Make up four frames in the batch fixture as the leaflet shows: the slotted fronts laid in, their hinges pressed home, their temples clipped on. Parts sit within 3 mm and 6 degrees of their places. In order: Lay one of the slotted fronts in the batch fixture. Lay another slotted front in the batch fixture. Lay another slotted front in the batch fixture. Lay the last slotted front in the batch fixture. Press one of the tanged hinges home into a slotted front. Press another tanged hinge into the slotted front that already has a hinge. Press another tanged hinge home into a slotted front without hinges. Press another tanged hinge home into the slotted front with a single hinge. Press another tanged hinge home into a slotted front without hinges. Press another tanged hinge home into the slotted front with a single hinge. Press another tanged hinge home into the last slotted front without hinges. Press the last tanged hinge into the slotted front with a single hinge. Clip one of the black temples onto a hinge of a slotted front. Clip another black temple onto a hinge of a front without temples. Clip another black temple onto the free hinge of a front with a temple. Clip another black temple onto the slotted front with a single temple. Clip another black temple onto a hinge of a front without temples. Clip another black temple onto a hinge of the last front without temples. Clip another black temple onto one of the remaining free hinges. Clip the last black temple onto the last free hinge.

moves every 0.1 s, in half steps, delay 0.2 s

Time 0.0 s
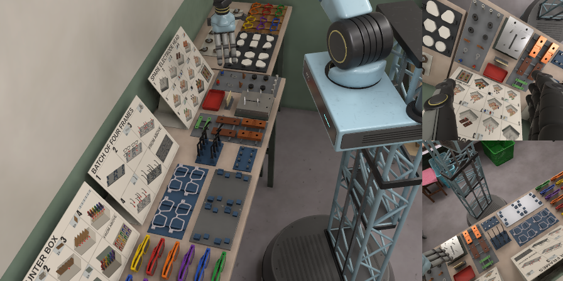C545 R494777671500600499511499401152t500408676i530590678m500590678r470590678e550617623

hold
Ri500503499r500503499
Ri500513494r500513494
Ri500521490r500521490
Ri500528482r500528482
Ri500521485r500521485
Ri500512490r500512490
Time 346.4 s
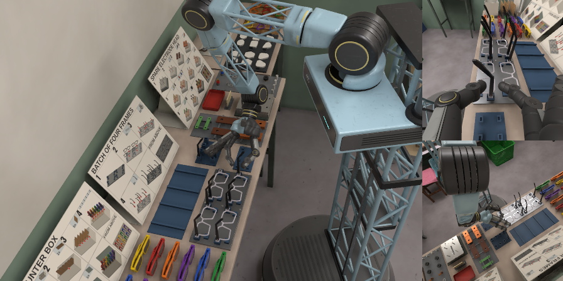C545 R504824546472556422406499534024t500475676i530625657m500522678r470624658e481679583

R501498502
R502494506
R505490512
R507484520
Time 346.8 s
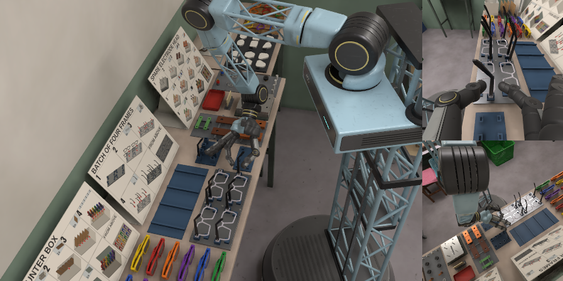C545 R504824546472556422406499534024t500475676i530621660m500522678r470624657e481679583

R508480527i500504496
R508476533
R508472536
R507466542
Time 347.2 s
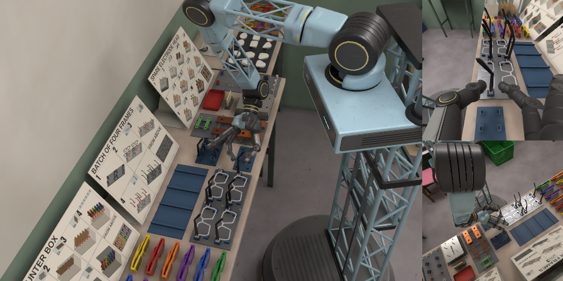C545 R506821550472557423406499534024t500475676i530622660m500522678r470624657e482676584

R505462546500498500500i500505496
R499462554
R481466554500496500500i500503497
R455476555502496499500
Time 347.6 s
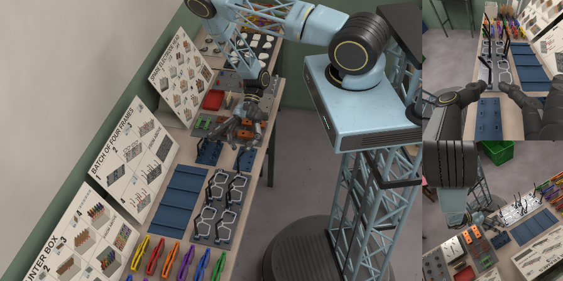C545 R507814559472557423406499533024t500475676i530623658m500522678r470624657e484671587

R433490551502496499500
R416502544500496500500
R409508539500496500500
R410512536
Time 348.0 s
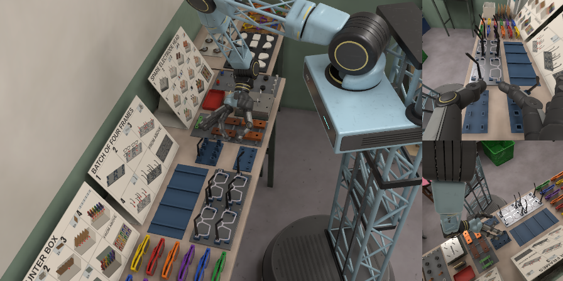C545 R497810570474558422405499531024t500475676i530625656m500522678r470624657e484665586

R413514534503498500500
R419512531
R427514526501500502500
R441522517
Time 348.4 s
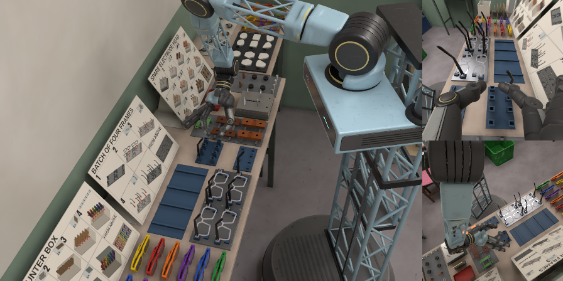C545 R479812577477558422404500528024t500475676i530625656m500522678r470624657e482668583

R457532506
R472540495
R485540489
R492534488
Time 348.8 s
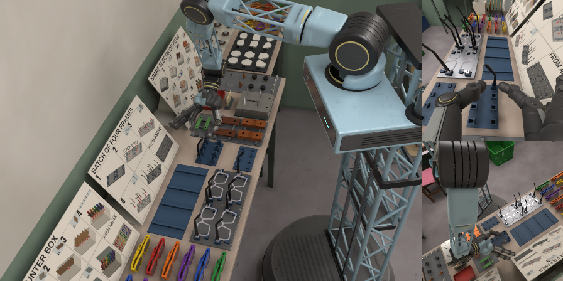C545 R468817580477558422404500528024t500475676i530625656m500522678r470624657e481673582

R496526490
R499520493
R500514494
hold
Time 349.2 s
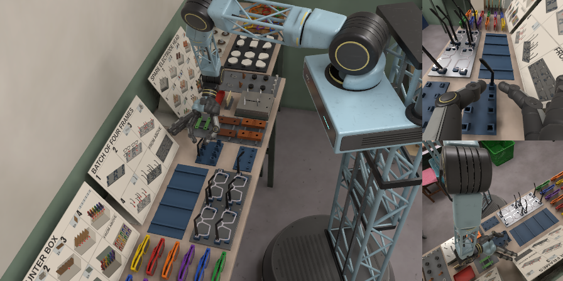C545 R467824578477558422404499528024t500475676i530625656m500522678r470624657e481679582

hold
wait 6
R499502498
R498504494
R496508490
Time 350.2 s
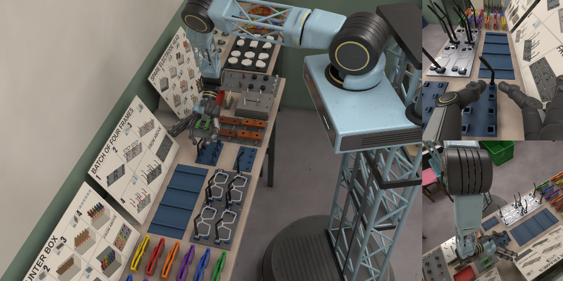C545 R467825578476558422404499528024t500475676i530625656m500522678r470624657e481681582

R497510484
R496514480
R494514478
R494514481
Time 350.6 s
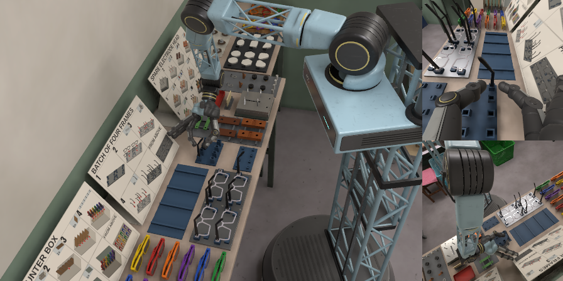C545 R466826576476558422404499528024t500475676i530625656m500522678r470624657e480682581

R495510483
R497508487
R498506491
hold
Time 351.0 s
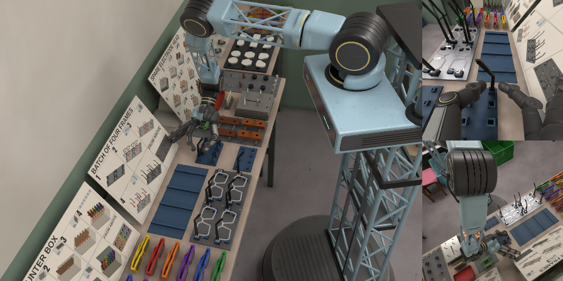C545 R465829572476558422404499528024t500475676i530625656m500522678r470624657e479683579

hold
hold
hold
Rr500501499
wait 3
Rt500503500m500496500
Rt500504500m500494500
Rt500504500
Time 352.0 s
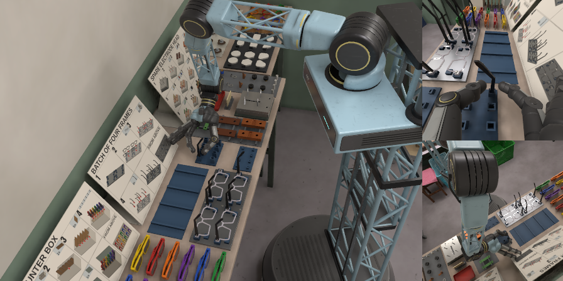C545 R465830571476558422404499529024t500475676i530625656m500522678r470624657e479684579

Rt500504500m500494499
Rt500504500m500494499
Rt500504500m500495500
Rt500504500m500495500
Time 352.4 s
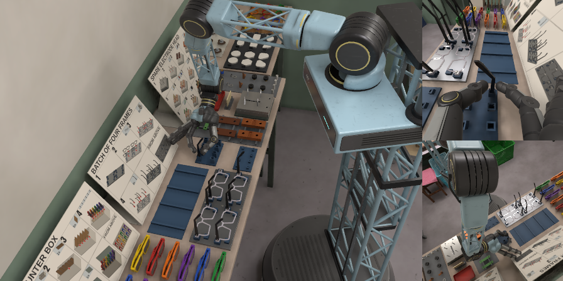C545 R465830571476558422404499529013t500479676i530625656m500516678r470624657e479684579

Rt500504500m500496500
Rt500499500m500499500
Rt500502499i500498502m500495498r500499501
Rt500505498i500493506m500491496r500494505
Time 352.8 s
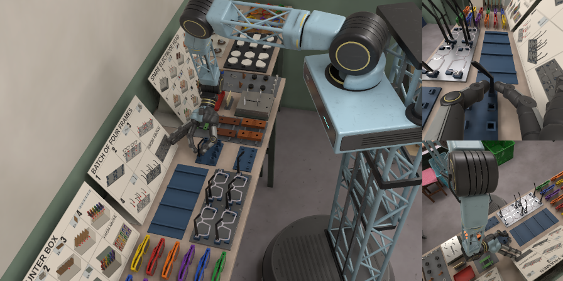C545 R465830571476558422404499529006t500483676i530625656m500512678r470624657e479684579

Rt500507497m500489495r500493506
Rt500506498i500493506m500492497r500492506
Rt500504499i500492506m500495498r500492506
Rt500502500i500492506m500496499r500492506
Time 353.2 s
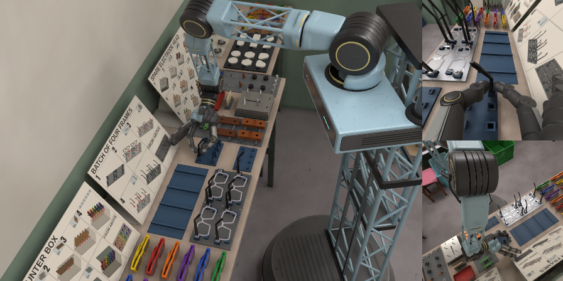C545 R465830571476558422404499528004t500483675i530619661m500510678r470619661e479684579

Ri500493505r500493505
Rt500503499i500495503r500493505
Rr500496503
hold
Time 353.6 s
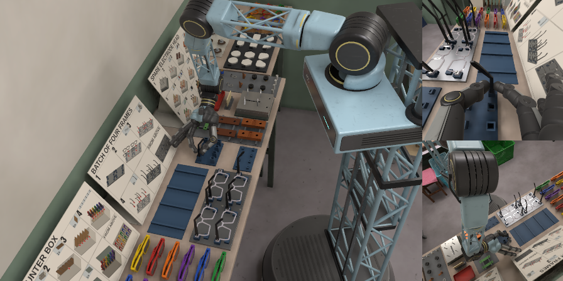C545 R465830571476558422404499528005t500483676i530611668m500511678r470611668e479684579

hold
R500496500i500499501m500494498
R500492500t500504498i500497502m500493497r500499500
R500484500t500505498i500495503m500492497r500498501
R500480500i500495503r500497501
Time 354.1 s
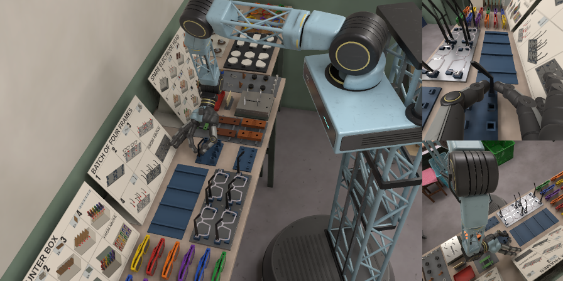C545 R465830571476558422404499528005t500483676i530609669m500511678r470608670e479684579

R500474500i500495503r500495502
R500468500
R500460500i500497501r500497502
R500456500
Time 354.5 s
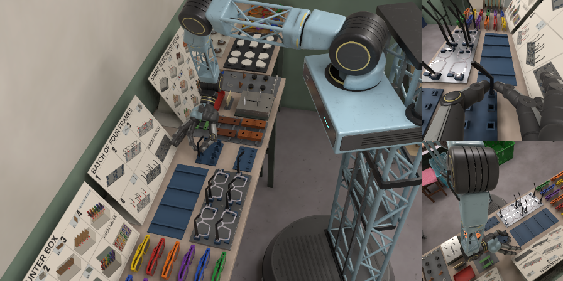C545 R465826571476558422404499529004t500483675i530604672m500511678r470604671e479680578

R499450498
R503450495
R517456483499500498500
R533468471
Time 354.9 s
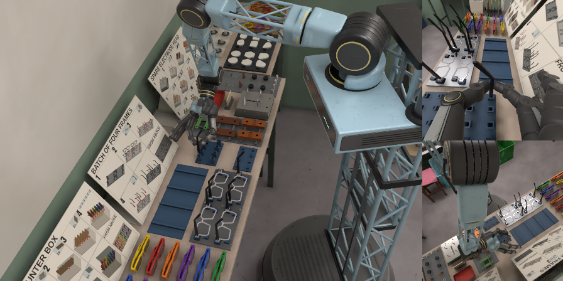C545 R465817571476558422404499529004t500483675i530600673m500511678r470601673e478672577

R549484459497502500500e503472500
R559494451497504500500
R563498450497504500500
R558498454499504498500i500499501r500499501
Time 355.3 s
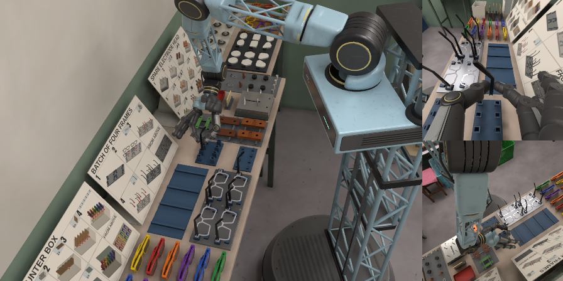C545 R470810566476558422404499529004t500483675i530601673m500511678r470601673e478664575

R552500460m500492497r500498501
R548504464499502498500m500493497
R537514470r500499500
R524526476
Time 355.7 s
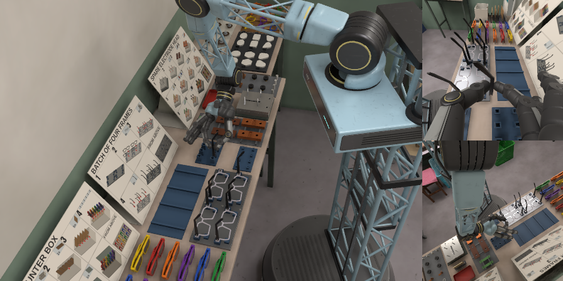C545 R482810557473558423405500533004t500483675i530600674m500511678r470601674e479662575

R512532484
R504530489
R499526493
R498522494
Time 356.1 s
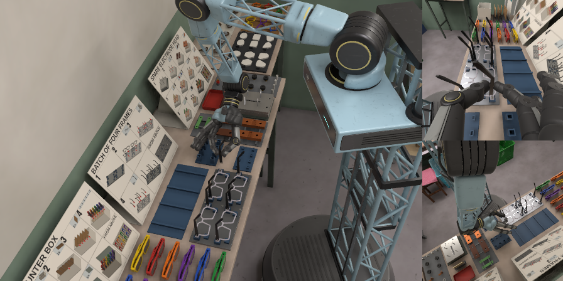C545 R487815552473557422406500533004t500483675i530600674m500511678r470599674e478667576

R497518497
R499512498
R500506500
R500502500
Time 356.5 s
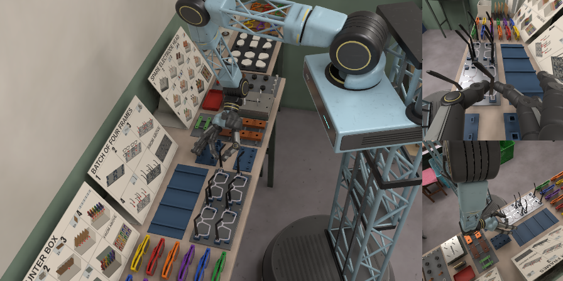C545 R487819550473557422406500533004t500483675i530600674m500511678r470600674e478671576

hold
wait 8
R497500500
R496500501501500502500
R494502502i500499500m500492497r500499501
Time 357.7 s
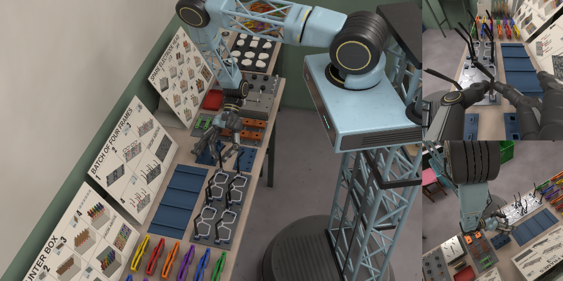C545 R487820550473557422406500533004t500483675i530600674m500511678r470600674e478672576

R494504502500500503500
R496506501
R497506500
hold
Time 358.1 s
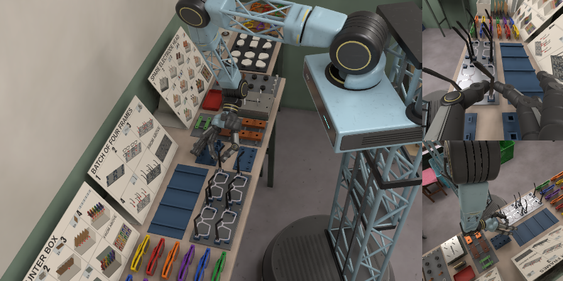C545 R486821551473557423406499533004t500483675i530599674m500511678r470599674e478672576

hold
hold
hold
hold
hold
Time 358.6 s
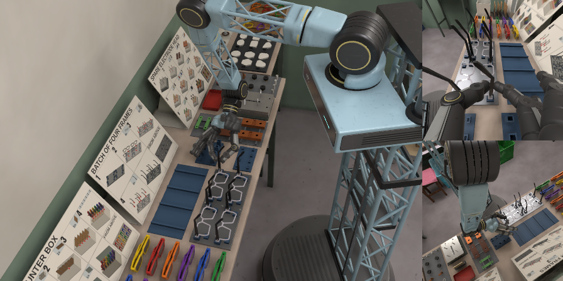C545 R485821551472557423406499533004t500483675i530598674m500511678r470599675e478673576

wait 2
Rt500507498i500498501m500489496r500499500
Rm500489495r500498500
R503502500i500497502r500498501
Rm500489495r500498501
R500504500
R500504500
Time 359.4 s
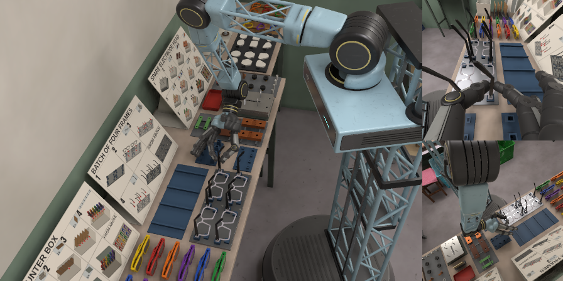C545 R486822551472557423406499533004t500483676i530597675m500510678r470597675e478673577

R500506500
R503506500
R501506502
R503506500
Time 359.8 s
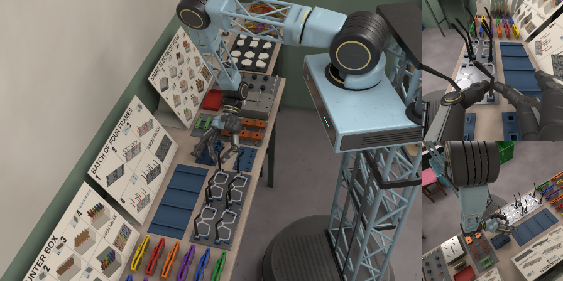C545 R486823551472557423406499533004t500483676i530596676m500510678r470596676e478674577

hold
R502504499
R500504500
R500504500
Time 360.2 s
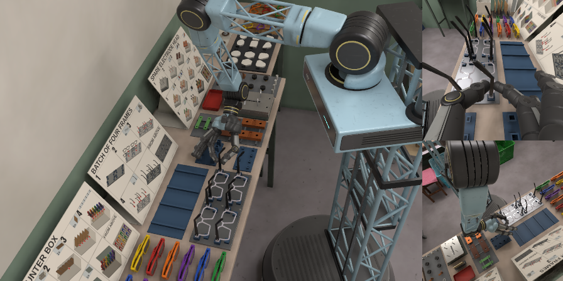C545 R486824551472557422406499533004t500483676i530595676m500510678r470596676e478675577

R498504501
hold
R500504500t500508497i500499500m500488495r500499500
R500506500t500510496m500486493
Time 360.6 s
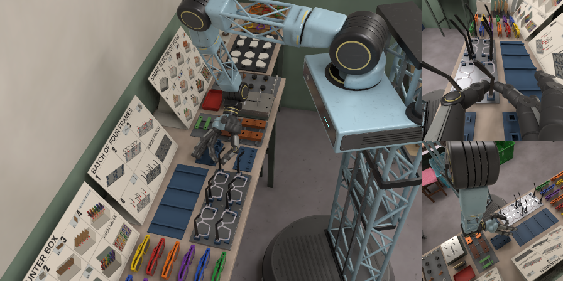C545 R486824551472557422406499533004t500483676i530595676m500510678r470596676e478676577

Rt500511495m500483492
R500506500t500512495m500481491
Rt500514494m500479490
Rt500515493m500476488
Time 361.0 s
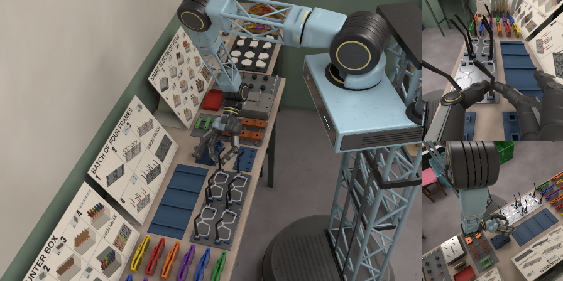C545 R486825551472557422406499533003t500484675i530594676m500510678r470595676e478676577

R500500500
Rt500515494
hold
hold
hold
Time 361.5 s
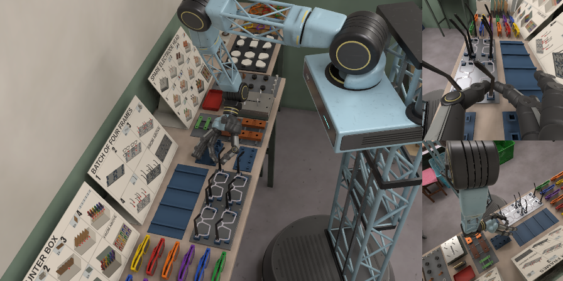C545 R486825551472557422406499533002t500484675i530594676m500510678r470595676e478676577

hold
hold
R500500500
hold
Rt500511496m500482492
R500500500t500504499m500494498
Rt500499500m500501500
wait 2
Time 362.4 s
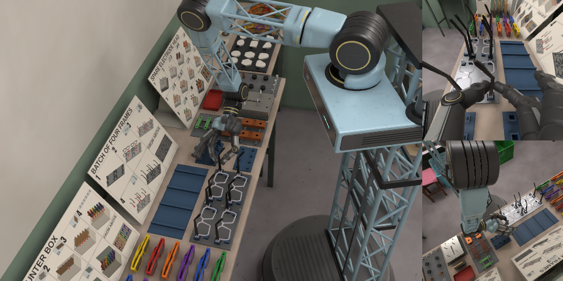C545 R486824551472557423406499533003t500484675i530594676m500510678r470595676e478676577

Rt500499499m500500499
Rt500497500m500502500
Rt500492500i500510495m500509500r500510495
Rt500490500i500519489m500512500r500517491
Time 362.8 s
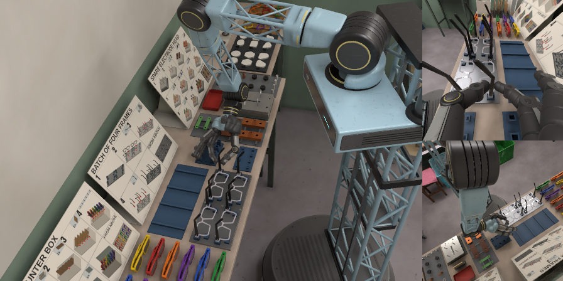C545 R486824551472557423406499533007t500482675i530594676m500512678r470595676e478676577

Rt500493500i500520489m500509500r500517491
Rt500498500i500519487m500504500r500516489
Ri500513490r500514489
Ri500509493r500512491
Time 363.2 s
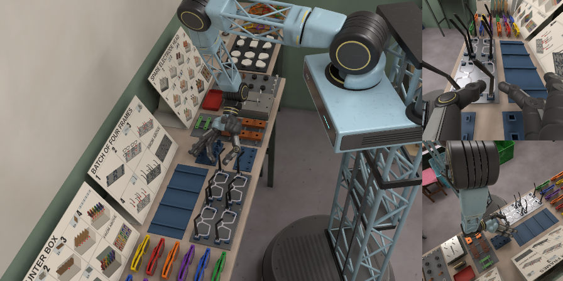C545 R486825551472557423406499533026t500474675i530613666m500523678r470611668e478676577

hold
Ri500503498r500504497
hold
hold
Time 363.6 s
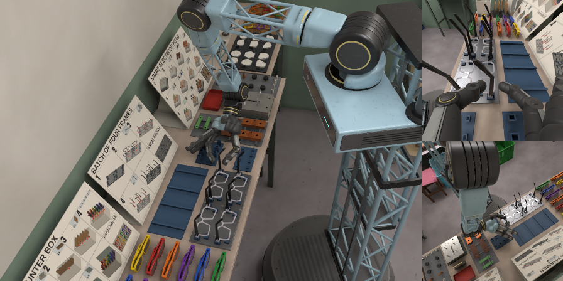C545 R486825551472557423406499533025t500475675i530624657m500523678r470624657e478676577

R501496504
R502492509
R506488516
R507486520
R508482527
R508476530
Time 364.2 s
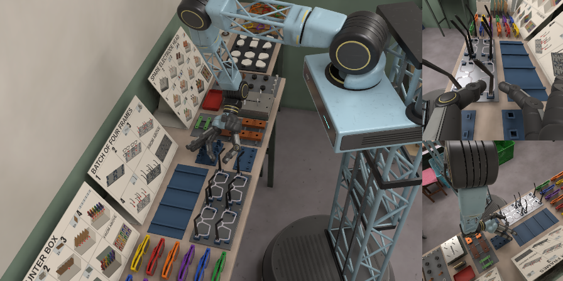C545 R486823553472557423406499533025t500475675i530624658m500523678r470625657e479675578

R509470537
R509466540
R510464545
R511462546500498500500
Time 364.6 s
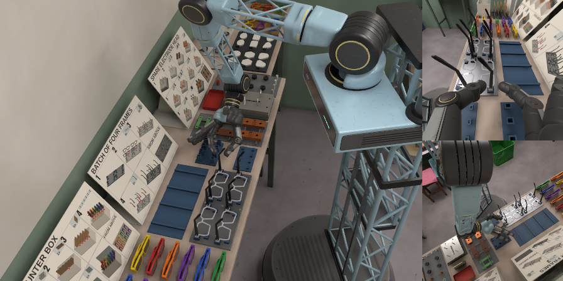C545 R488819559472557423406499533025t500475675i530624658m500523678r470625657e480671580

R514454552
R515448553502496499500t500498500m500503500
R518448554t500494500m500506500
R518450548499496498500t500498500m500502500
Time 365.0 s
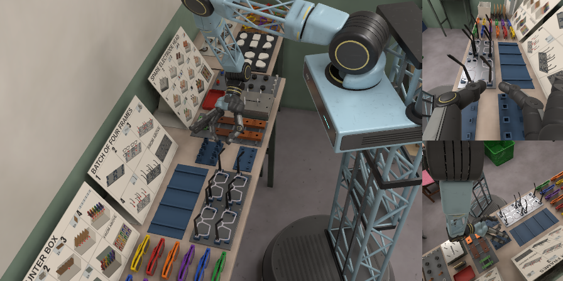C545 R490811568473557423405498532025t500475675i530624658m500523678r470625657e483665583

R518454542499496498500t500496500m500504500
R514460541m500502500
R511466533500498500500t500494500m500505500
R509470529t500498500m500502500
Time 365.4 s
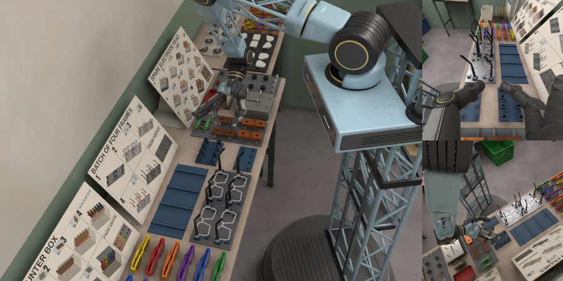C545 R494800578475558422405499530032t500471675i530624658m500526678r470625657e485658586

R507474526500498500500t500495500m500504500
R506480522t500498500m500502500
R503484516t500495500m500505500
R505488512t500493500m500507500
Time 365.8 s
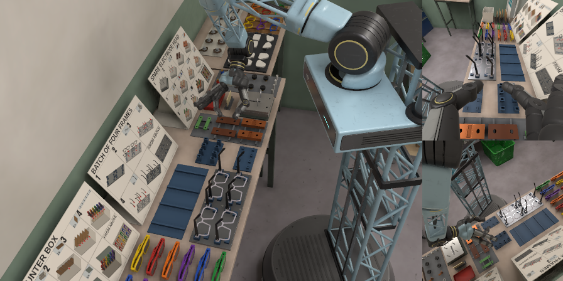C545 R496794585476558422404499529039t500468676i530624658m500530678r470625657e487653587

Rt500490500m500510500
Rt500488500m500511500
Rt500487500m500512500
Rt500487500m500512500
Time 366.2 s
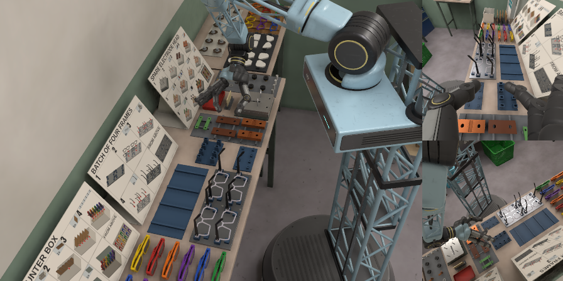C545 R497792587476558422404499529053t500461676i530624658m500537678r470625657e488652588

Rt500487500m500512500
Rt500487500m500512500
Rt500487500m500512500
Rt500487500m500512500
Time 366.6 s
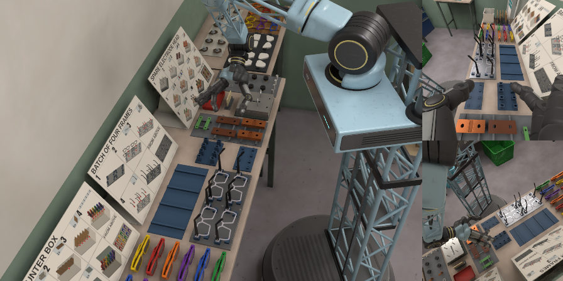C545 R497792587476558422404499529080t500447676i530624658m500551678r470625657e488652588

Rt500487500m500512500
Rt500486500m500512500
Rm500512500
Rt500491500m500512499
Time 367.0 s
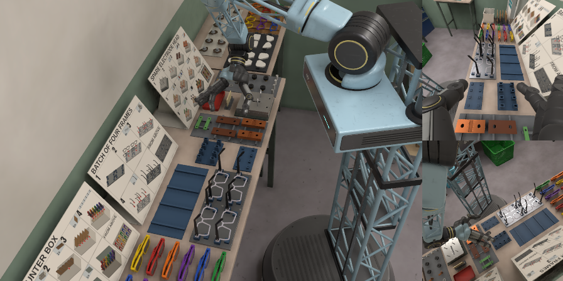C545 R497792587476558422404499529109t500433676i530624658m500565678r470625657e488652588

Rt500489500m500512499
Rt500489501m500512500
Rt500486500m500511500
hold
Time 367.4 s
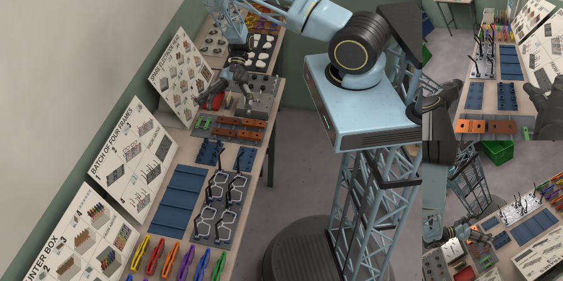C545 R497792587476558422404499529135t500421676i530624658m500580678r470625657e488652588

hold
hold
hold
hold
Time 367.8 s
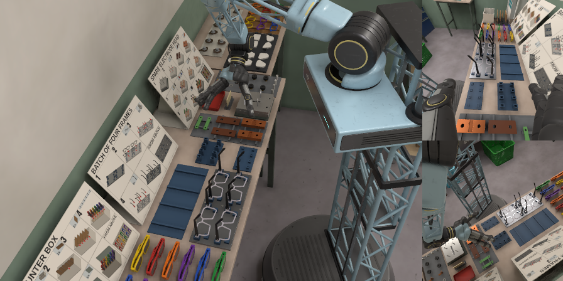C545 R497792587476558422404499529152t500408676i530624658m500591678r470625657e488652588

hold
hold
hold
hold
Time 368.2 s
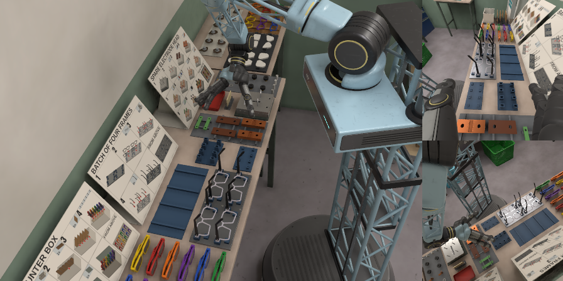C545 R497792587476558422404499529152t500407676i530624658m500591678r470625657e488652588

hold
hold
hold
hold
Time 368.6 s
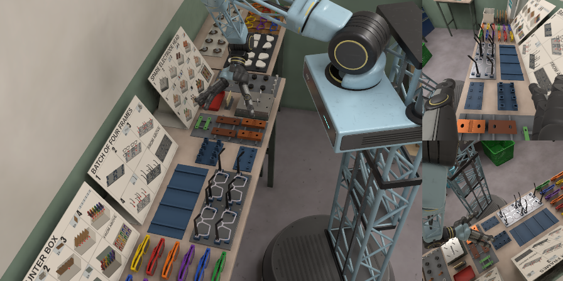C545 R497792587476558422404499529152t500407676i530624658m500591678r470625657e488652588

done
